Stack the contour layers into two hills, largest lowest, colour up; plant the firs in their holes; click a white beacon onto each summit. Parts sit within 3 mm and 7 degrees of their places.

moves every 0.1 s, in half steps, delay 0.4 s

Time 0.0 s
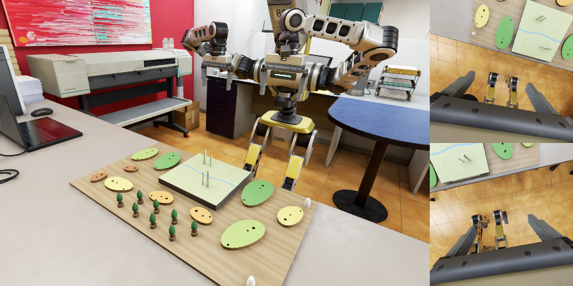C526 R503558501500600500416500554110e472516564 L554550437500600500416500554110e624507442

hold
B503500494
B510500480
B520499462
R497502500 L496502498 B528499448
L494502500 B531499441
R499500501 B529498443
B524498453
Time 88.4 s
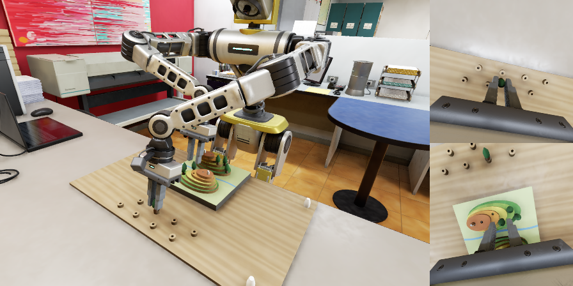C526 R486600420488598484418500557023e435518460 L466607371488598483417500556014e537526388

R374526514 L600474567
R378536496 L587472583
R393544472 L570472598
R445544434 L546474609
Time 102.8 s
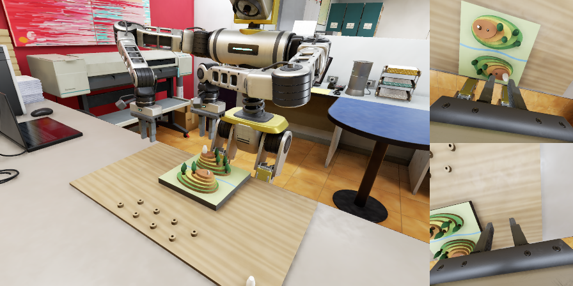C526 R443595444500600500417500556035e414511503 L496588436499600500416499554028e544530385

L531532379500492500500
L531532379500492500500
L529532380500490500500
L530532382498490501500
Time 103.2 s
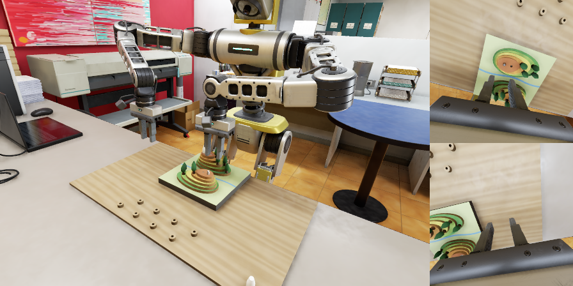C526 R443595444500600500417500556035e414511503 L503594410500600500413500549031e564530377

L530532382497492499500
L529532380499492498503
L527530381500490500500
L529530380498490501500
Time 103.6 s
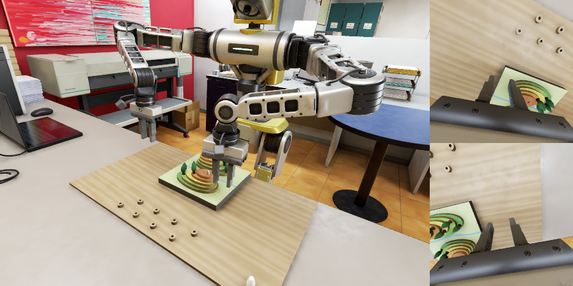C526 R443595444500600500417500556035e414511503 L510601384500600501409499542031e579530376

L529532380498492501500
L528530389500492500500
L522524405500492500500
L517520425
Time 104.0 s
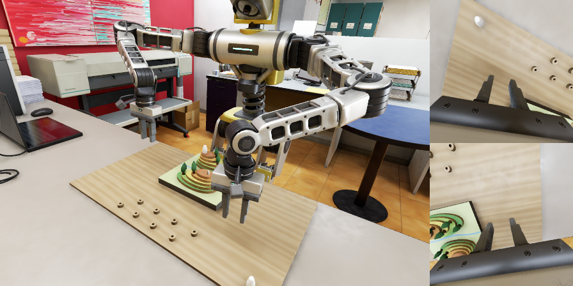C526 R443595444500600500417500556035e414511503 L516608357500600501407500536034e583532377

L509514450497498499500
L502508472497498499500
hold
L499500498
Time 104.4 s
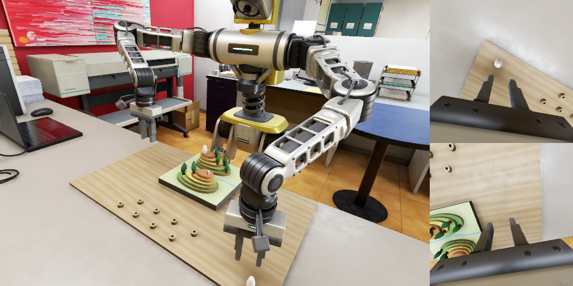C526 R443595444500600500417500556035e414511503 L522614334500600501405499531034e576536377

hold
hold
hold
L497518499
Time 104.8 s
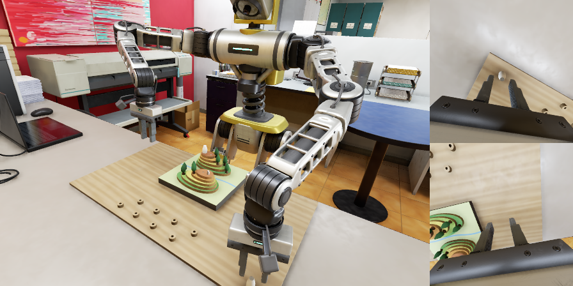C526 R443595444500600500417500556035e414511503 L523616329500600500405500530034e571537378

L497536499
L498540501
L500534500
L500520500
hold
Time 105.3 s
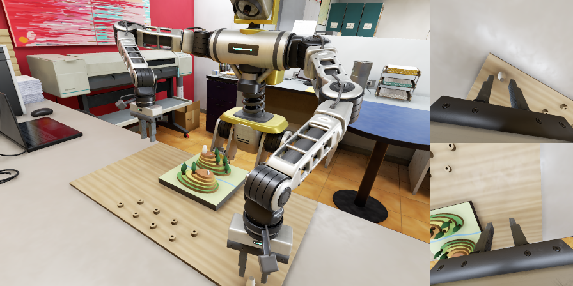C526 R443595444500600500417500556035e414511503 L523617329500600500405500530034e570538379

hold
L500500500500500500475
hold
hold
